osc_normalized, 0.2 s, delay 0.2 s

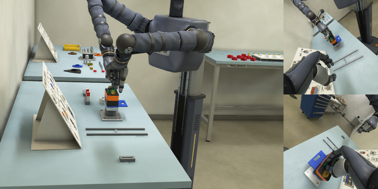R 395 -23 1010, -1 -1 -100, 20 98 -1, 9, tips 14 35 124, 24 59 125, 7 58 125, -10 42 56, -22 42 51. L 581 290 1088, 0 0 -100, 34 94 0, 26, tips 14 -26 124, 24 -67 125, 6 -67 125, -10 -40 66, -22 -39 60. Base. Camera 1465 1550 1490, -60 -76 -27, -79 60 8

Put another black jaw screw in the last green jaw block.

[-0.006, -0.005, -0.005, -0.003, 0.000, -0.219, 1.00, 0.000, 0.000, 0.000, 0.000, 0.000, 0.000, 0.000, 0.000, 0.000, 0.000, 0.000, 0.000, 0.000, 0.000, 0.000, 0.000, 0.000, 0.000, 0.000, 0.000, 0.000, 0.45, 0.000, 0.000, 0.000, 0.000, 0.000, 0.000, 0.000, 0.000, 0.000, 0.000, 0.000, 0.000, 0.000, 0.000, 0.000, 0.000, 0.000, 0.000]
